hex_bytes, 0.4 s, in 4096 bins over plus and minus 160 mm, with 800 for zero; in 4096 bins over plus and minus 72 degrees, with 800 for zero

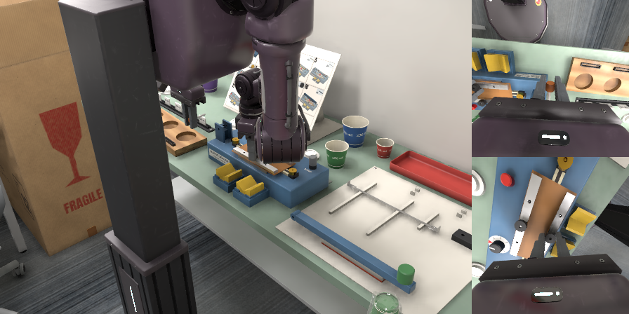R 12 688 1139, 0 100 -1, -36 0 -93, 21. L -168 642 1255, 0 100 -1, -64 0 77, 17. Base. Camera 779, -3 52 85, 100 6 0

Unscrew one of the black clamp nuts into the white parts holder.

8008008008018052E6FFF800800800800800800FFE800800800
